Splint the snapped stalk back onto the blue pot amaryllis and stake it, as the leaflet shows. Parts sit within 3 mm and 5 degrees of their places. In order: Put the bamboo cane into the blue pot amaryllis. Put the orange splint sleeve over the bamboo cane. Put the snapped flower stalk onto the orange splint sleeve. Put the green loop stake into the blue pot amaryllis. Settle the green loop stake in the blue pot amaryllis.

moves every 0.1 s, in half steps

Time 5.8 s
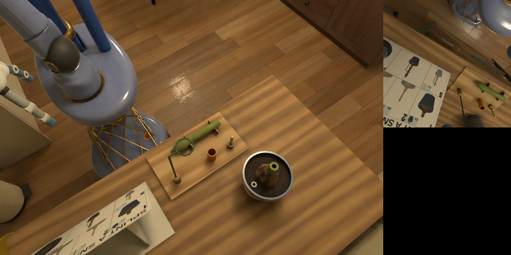C564 R402610319502600500580498560142t500418647i571541647m429541647e368565391

hold
B501503500
B504512500
B509524500
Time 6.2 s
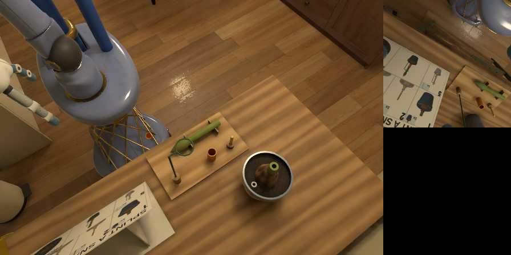C564 R405610320503600500580498560142t500418647i571541647m429541647e371565391

B513536500
B516545500
B518552500
B519557500
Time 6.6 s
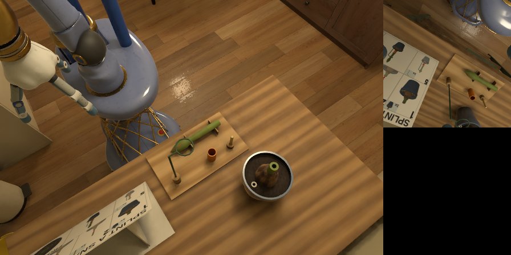C564 R426610326502600500580498560142t500418647i571541647m429541647e390565397

B521559499
B521558499
B519556500
B517550500
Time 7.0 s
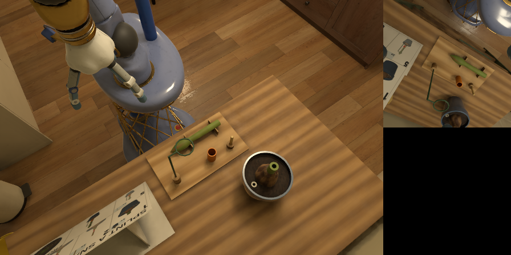C564 R452610334502600500580498560142t500418647i571541647m429541647e415565404

B514541500
B511531500
B507519500
hold
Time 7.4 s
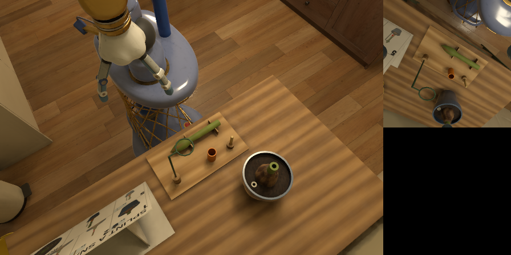C564 R464610337502600500580499560142t500418647i571541647m429541647e429565408

hold
hold
hold
hold
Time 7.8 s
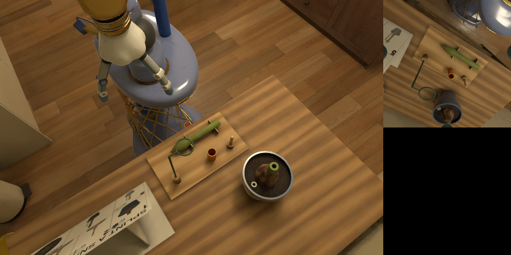C564 R464610337502600500580498560142t500418647i571541647m429541647e430565409

hold
R500498500
R500490500e500490500
R500474500e500474500
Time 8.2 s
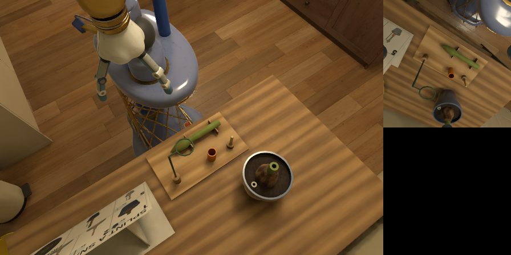C564 R463608337502600500580498560142t500418647i571541647m429541647e430564409

R500460500e500462500
R500450500e502458499
R500448500e504458498
R500458500e502460499
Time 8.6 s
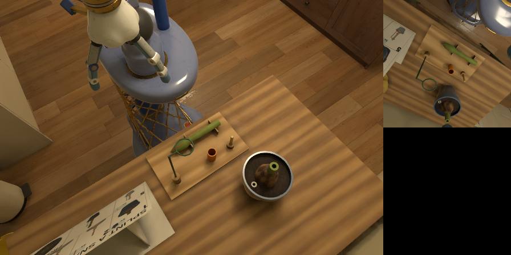C564 R463597337502600500580498560142t500418647i571541647m429541647e430556408

R500464500e500460500
R500462500e500460500
R500460500e500460500
R500470500e496460502
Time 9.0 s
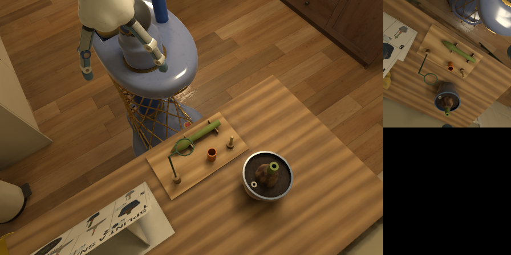C564 R463589337502600500580498560142t500418647i571541647m429541647e430547408

Re496476502
hold
hold
hold
hold
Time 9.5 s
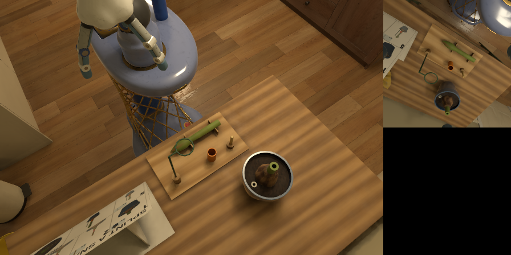C564 R463589337502600500580498560142t500418647i571541647m429541647e430544409

R504500498t500503500i498499500m502499500
R508500498500502500500t500508500i493496500m507496500
R515502499500504500500t500512500i490494500m510494500
R522504500500506500500t500510500i491495500m509495500
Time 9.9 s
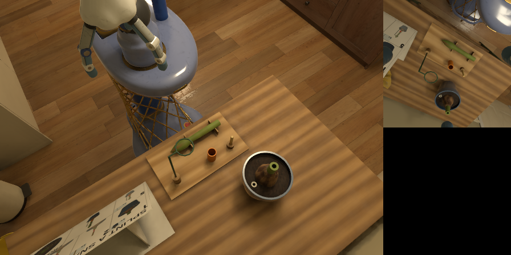C564 R465589337502600500581498559131t500426647i564537647m436537647e431544408

R531504500500508500500t500508500i491495500m509495500
R538506499500510500500t500506500i491495500m509495500
R545508500500512500500t500505500i491495500m509495500
R551510500500514500500t500506500i491495500m509495500
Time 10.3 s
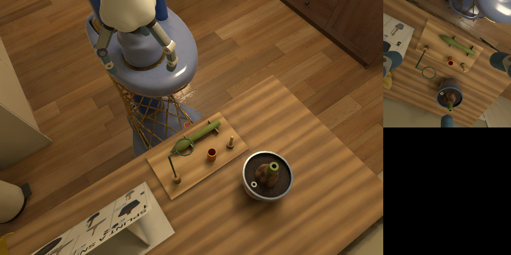C564 R473590336502600500585499552108t500436647i553530647m447530647e435543407

R559516498500516500500t500507500i491495500m509495500
R565520497499518498500t500508500i491494500m509494500
R569524495499522498500t500508500i490494500m510494500
R570528497499524498500t500508500i490494500m510494500
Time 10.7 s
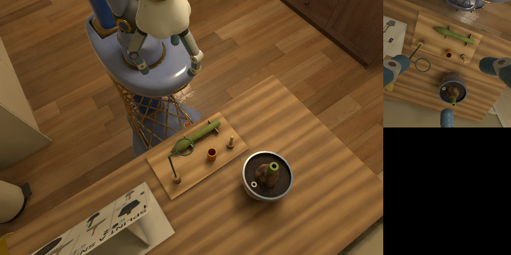C564 R487595336502600499592499540084t500445647i542524647m458524647e444542404

R568536498500524500500t500508500i490494500m510494500
R564542498499524498500t500508500i489494500m511494500
R559546498499526498500t500511500i489494500m511494500
R555550498499526498500t500512499i489494499m511494499
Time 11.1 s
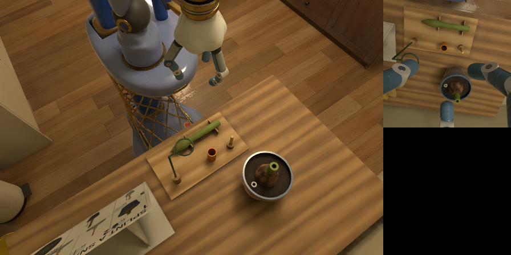C564 R501604335501600499598499521058t500456647i529517647m471517647e453543401

R554554496499526498500t500513499i489494499m511494499
R548558494499526498500t500513500i495497500m505497500
R542564495499526498500t500512500i496497500m504497500
R536566496499526498500t500505500i499499500m501499500
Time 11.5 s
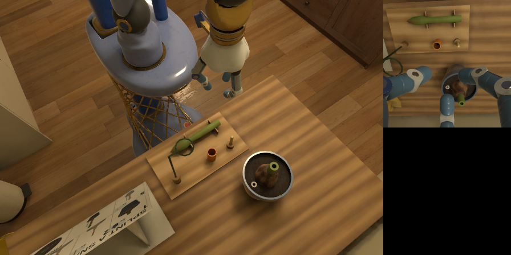C564 R512617333501600499600499501033t500473647i520512647m480512647e462544398

R532566498499526498500t500507497i487493495m513493495
R528568498499526498500t500502500i499500500m501500500
R523570498499526498500t500504499i496498498m504498498
R521570497500526500500t500512496i488493493m512493493e541514493
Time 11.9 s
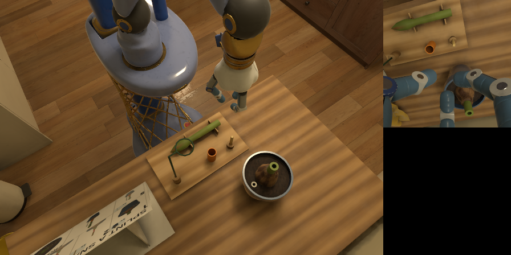C564 R519632333501600498598499481022t500478646i515509645m485509645e470547396

R516572497500526500500t500501501i503502501m497502501e544516494
R513574496499524498500t500502499i498499499m502499499
R510576497499524498500t500494503i509505505m491505505
R508574498499524498500t500497502i506503503
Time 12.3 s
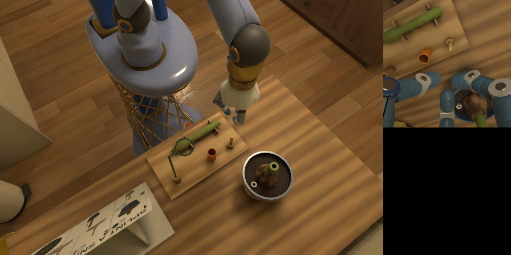C564 R522649332501600499593499463015t500482645i512507644m487507644e480551393

R506570499499522498500
R504568500499522498500
R502562499500520500500
R501558497500516500500
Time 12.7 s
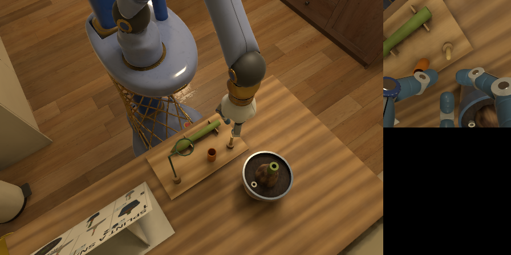C564 R523664331500600498585499448025t500479647i518510647m483510647e488555390

R501550497499514498500
R501542502499512498500
R501532502500510500500
R500522500498508501500
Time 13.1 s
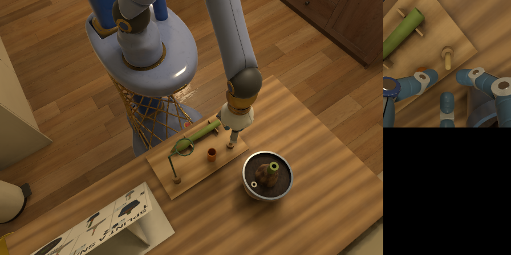C564 R523674331500600498580499440025t500479647i518510647m483510647e493559387

R500516500
R500510500499502498500
hold
hold
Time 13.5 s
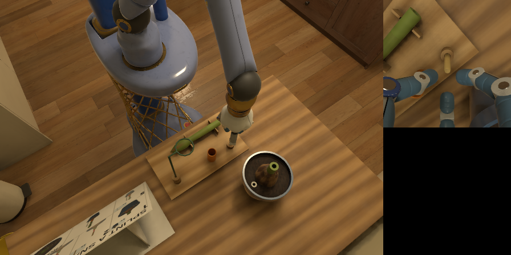C564 R523676331501600498579498438025t500479647i518510647m483510647e494560387

hold
hold
R500506500t500503500i498499500m502499500
R498516501t500505498i495497498m505497498
R498524501t500502500i498499500m502499500e516512497
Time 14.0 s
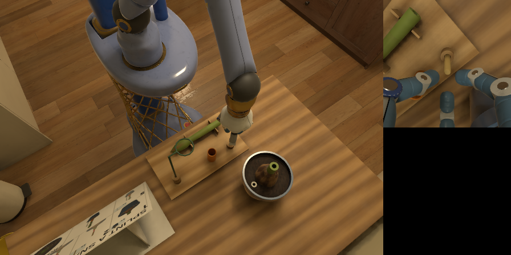C564 R523678331501600498579498438021t500482646i516509646m484509646e494561386

R501528502
R501532502
R498532501
R499526498
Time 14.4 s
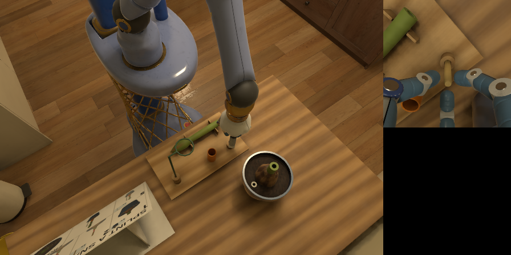C564 R523685331500600498579498438020t500482647i516509647m485509647e498564384

R500518500500500500500
R500510500
hold
hold
hold
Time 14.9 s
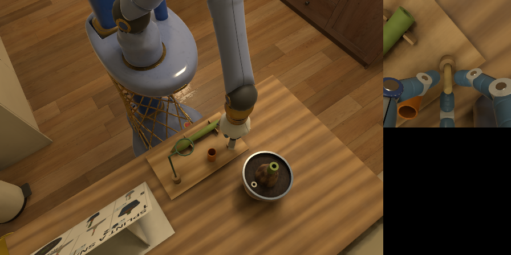C564 R523687331500600498579498438020t500482647i516509647m485509647e499565383

hold
Rt500505500i496498500m505497500
hold
Rt500506500i496497500m505497500
Rt500506500i496497500m505497500
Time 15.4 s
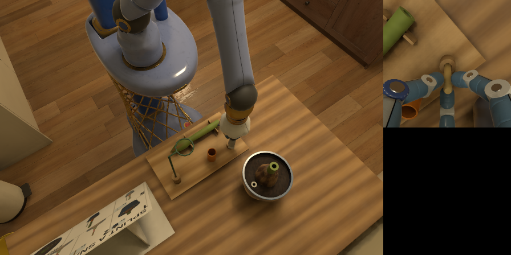C564 R523687331500600498579498438009t500488647i512507647m490506647e499565383

Rt500505500i496497500m505497500
Rt500501499i499500499m502499499
Rt500510494i487493492m513492491
Rt500520488i476486482m524486481
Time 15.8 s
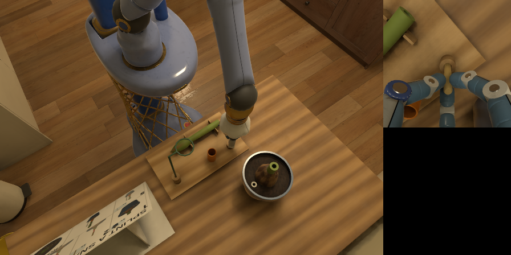C564 R523687331500600498579498438005t500490646i510506646m492505646e499565383

Rt500526483i469482474m531482473
Rm530483474
Rt500524484i470483475
hold
hold
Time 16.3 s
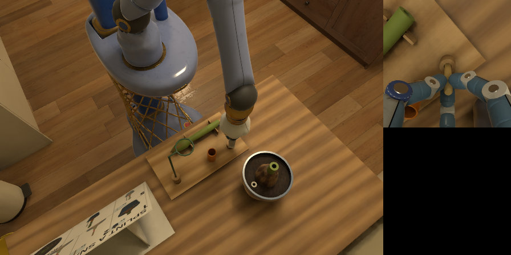C564 R523687331500600498579498438003t500491646i509505646m492505646e499565383

R500496500
R500490500
R500480500
R499470498
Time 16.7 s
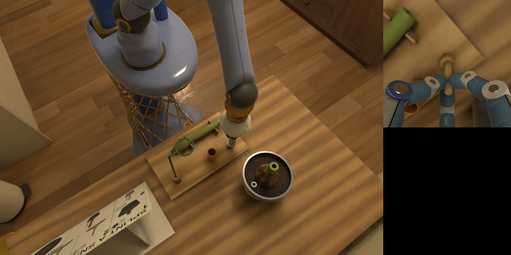C564 R523684331501600498579498438003t500491646i509505646m492505646e498564384

R497458499
R498448501
R501440502500502500500
R502434499500504500500
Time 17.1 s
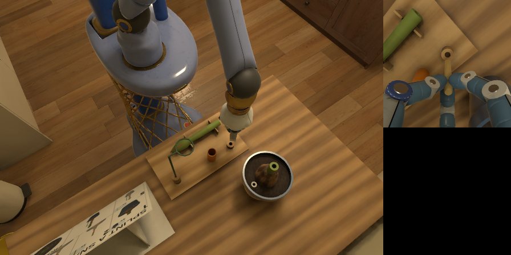C564 R523672331501600497578498437003t500491646i509505646m492505646e493559388

R504432498501508502500
R504432498501512502500
R503434496500514500500
R502432495500516500500
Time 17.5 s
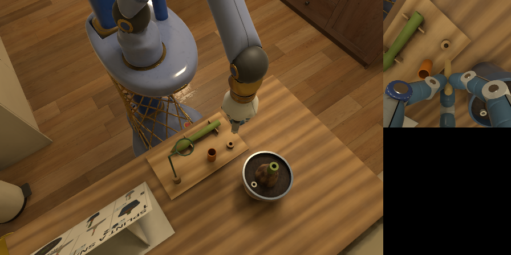C564 R523657330501600497572498430003t500491646i509505646m492505646e487554392

R505432493501516502500e487490515
R511432490501516502500e493494512
R515434486500518500500e498498505
R518436478500520500500
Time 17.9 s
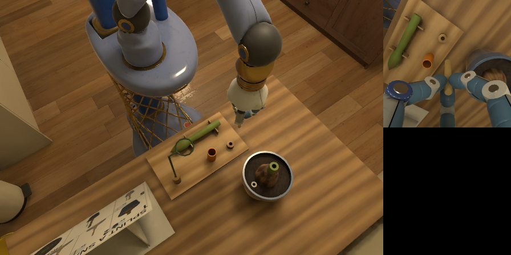C564 R525642328500600497562498422003t500491646i509505646m493505646e484552395

R521444470502522499500
R525454461500522500500
R530466452500522500500
R536476447500520500500
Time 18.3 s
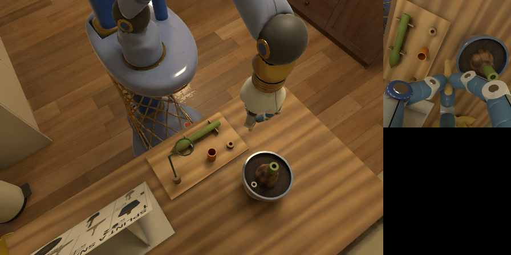C564 R531632319500600498548498412003t500491646i509505646m493505646e489556391

R535488448500518500500
R527498451500514500500
R522502458499512498500
R518504469499508498500
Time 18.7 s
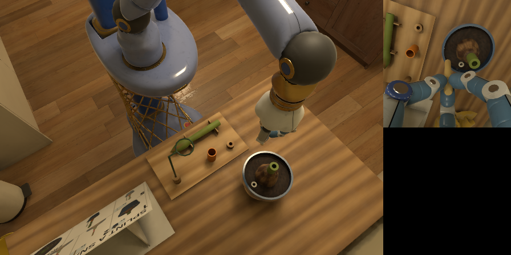C564 R537632309499600498539499408003t500491646i509505646m493505646e496564382

R513504480500504500500
R510502488499502498500
R505500496
hold
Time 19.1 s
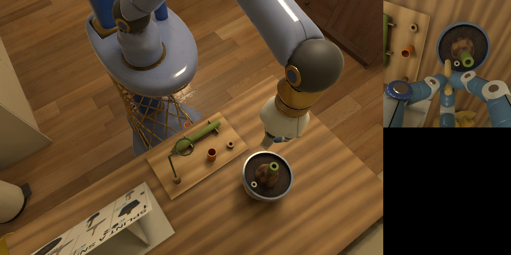C564 R538632307499600498537498407003t500491646i509505646m493505646e498566379

hold
hold
R501500497500504500500
R502500495500508500500
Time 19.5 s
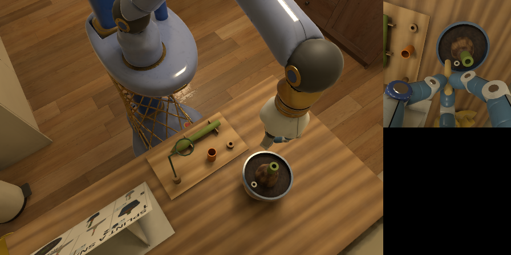C564 R538632306500600498535498406003t500491646i509505646m493505646e498566379

R504500489500512500500
R506500486500518500500
R510502484501524502500m529482474
R512504483500528500500
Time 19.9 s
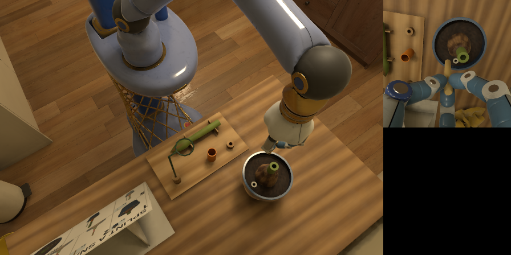C564 R540632303498600499521499402003t500491646i509505646m492505646e500570376

R512506483500530500500
R510504484498530501500
R508506485498530501500
R507506488500530500500
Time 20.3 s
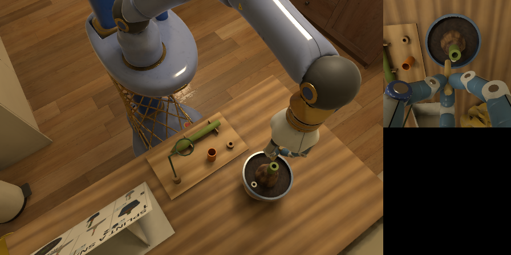C564 R542634300497600498498498400003t500491646i509505646m492505646e502574372

R508506489500530500500
R508510489500530500500
R506510490500530500500
R504510494500530500500
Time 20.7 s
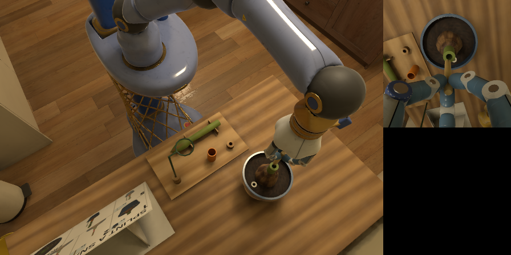C564 R543636298497600499475499403003t500491646i509505646m492505646e504578369

R503508496500526500500
R502508499500520500500e510510502
R502506499500514500500
R500504500500508500500
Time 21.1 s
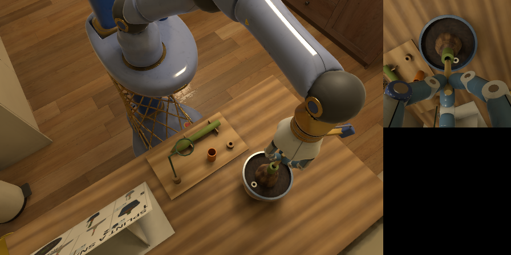C564 R543637298497600500462499408003t500491646i509505646m492505646e505580369

R498500501500504500500
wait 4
R500500500
hold
R501502497
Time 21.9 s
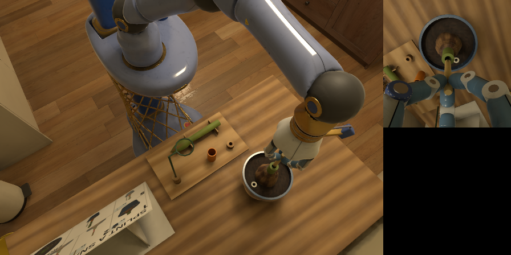C564 R543637298497600500461499408003t500491646i509505646m492505646e505580369

R502504499
R500504500
R500504500
R500506500
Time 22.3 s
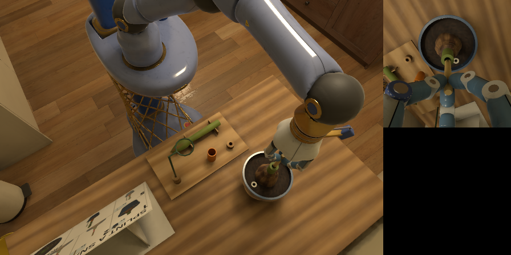C564 R543638298497600500461499408003t500491646i509505646m492505646e505581369

R500508500
R500508500
R499508498
R500508500
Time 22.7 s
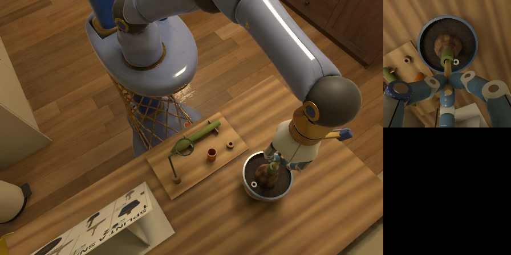C564 R543640298497600500461499408003t500491646i509505646m492505646e506581369

R498508501
R498508501
R498508501
R500508500
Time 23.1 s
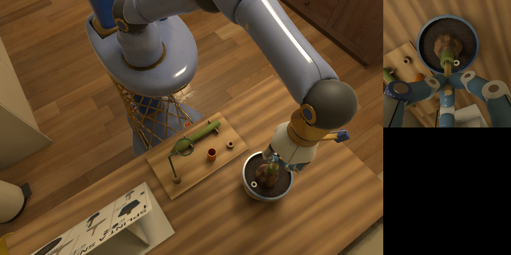C564 R543642298497600500461499408003t500491646i509505646m492505646e506581370

R501510502
R501510502
R500510500
R500510500
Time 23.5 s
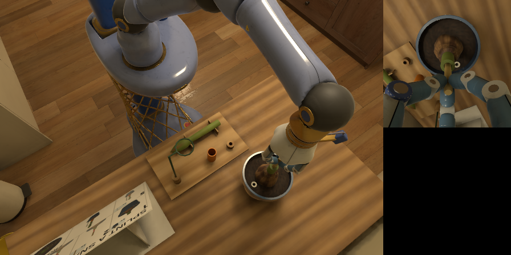C564 R543644298496600500461499408003t500491646i509505646m492505646e506581370

R500510500
R500508500
R500508500
R500510500
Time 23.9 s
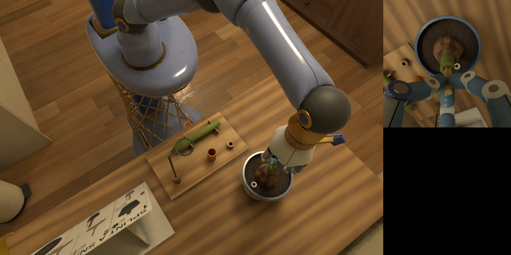C564 R543646298497600500461499408003t500491646i509505646m492505646e507581370

R500510500
R500508500
R501508502
R501508502
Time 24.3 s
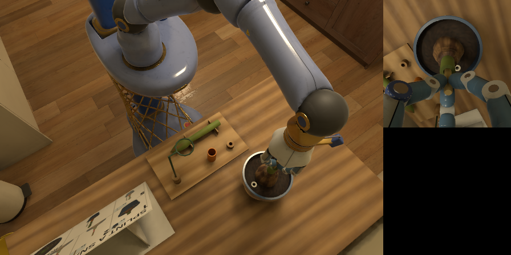C564 R543648298497600500461499408003t500491646i509505646m492505646e507582370

R500500500
hold
hold
hold
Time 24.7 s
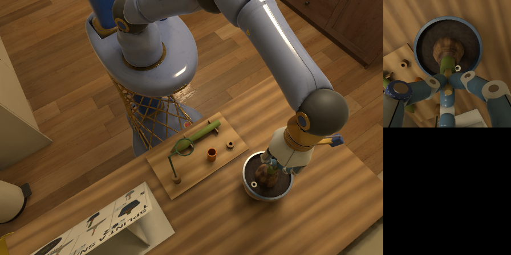C564 R544648298497600500461499408003t500491646i509505646m492505646e507582370

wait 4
R500502500
R500504500
hold
R500504500
R500506500
R500508500
hold
R500510500
hold
R500512500
hold
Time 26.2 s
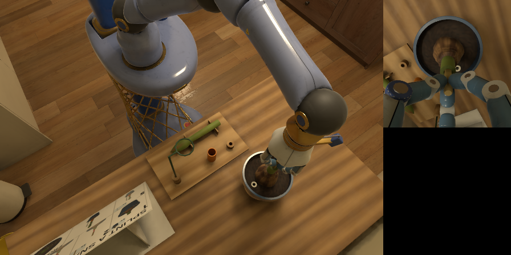C564 R543649298497600500461498408003t500491646i509505646m493505646e507582371

R499514498
hold
R500516500
hold
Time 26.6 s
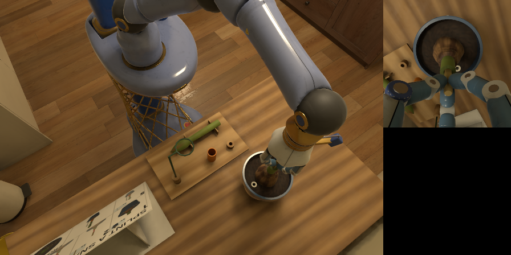C564 R543649298497600499461498408003t500491646i509505645m493505646e507582371

R501500497500500500500
R501500497
hold
hold
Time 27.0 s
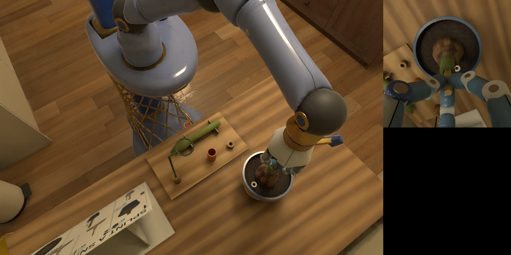C564 R543648298497600499461498408003t500491646i509505646m493505646e507582371

R500502500
hold
Rt500516491i479488486m521488485
R501502502t500504498i495497497m505497497
Rt500499500i501500500m499500500
R500504500501500502500t500499500i501500500m499500500
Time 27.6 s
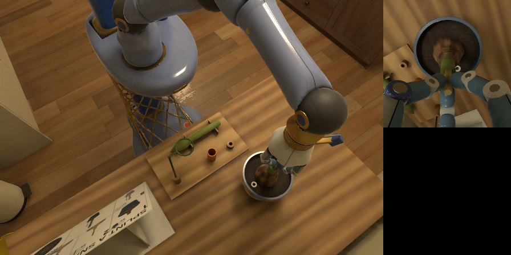C564 R544648298497600499461498408006t500490646i511506646m491506646e507581371

Rt500498500i501501500m499500500
Rt500498499i501501499m499501499
Rt500493500i505503500m494504500
Ri506504500m493504500
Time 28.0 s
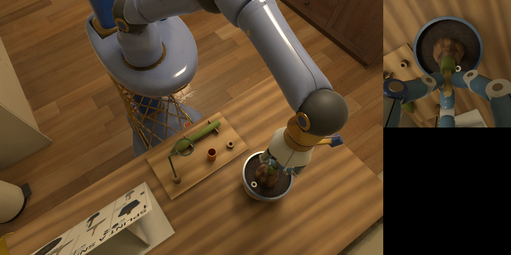C564 R544649298496600500461498408012t500486646i513507646m489507646e507582370

Ri504502501
Rt500498500m498501500
hold
hold
R498494501t500495500i503502500m496502500
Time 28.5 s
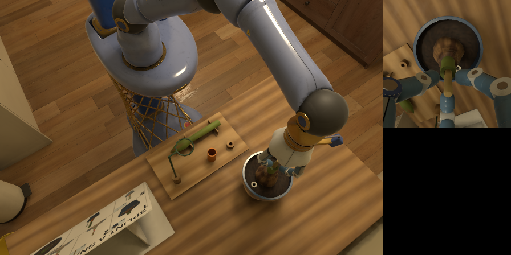C564 R544649298496600500461498408022t500481646i517509647m484510646e507582370

R498488501t500490500i508505500m491505500
R498480501t500490500i509505500m491505500
R497470504i506504500
R493460508
